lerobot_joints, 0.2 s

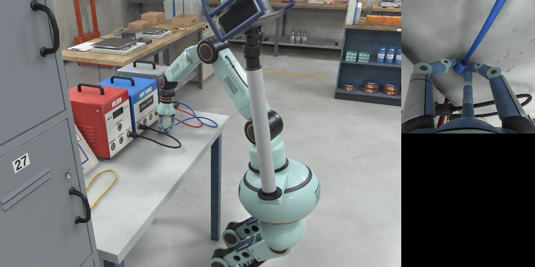R joints 19 26 96 15 48 -167, 485 -138 878, 7 12 -99, -74 67 3, 17, tips 0 -34 147, 7 3 146, -7 3 146. Torso joints 200. Base. Camera -302 1352 1696, 33 -83 -45, -93 -36 -1
{"j1.pos": 19.3, "j2.pos": 25.5, "j3.pos": 96.0, "j4.pos": 15.4, "j5.pos": 48.1, "j6.pos": -167.1, "grip.pos": 12, "thumb_x.pos": 0.0, "thumb_y.pos": -33.9, "thumb_z.pos": 146.8, "index_x.pos": 7.0, "index_y.pos": 3.3, "index_z.pos": 145.9, "middle_x.pos": -7.0, "middle_y.pos": 3.4, "middle_z.pos": 146.1, "t1.pos": 199.6, "forward.pos": 0.0, "left.pos": 0.0, "turn_left.pos": 0.0}

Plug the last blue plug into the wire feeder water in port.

{"j1.pos": 19.4, "j2.pos": 25.5, "j3.pos": 96.1, "j4.pos": 15.4, "j5.pos": 48.1, "j6.pos": -167.1, "grip.pos": 9, "thumb_x.pos": 0.0, "thumb_y.pos": -30.9, "thumb_z.pos": 146.8, "index_x.pos": 5.4, "index_y.pos": 2.9, "index_z.pos": 145.3, "middle_x.pos": -4.2, "middle_y.pos": 2.7, "middle_z.pos": 146.3, "t1.pos": 199.6, "forward.pos": 0.0, "left.pos": 0.1, "turn_left.pos": 0.0}
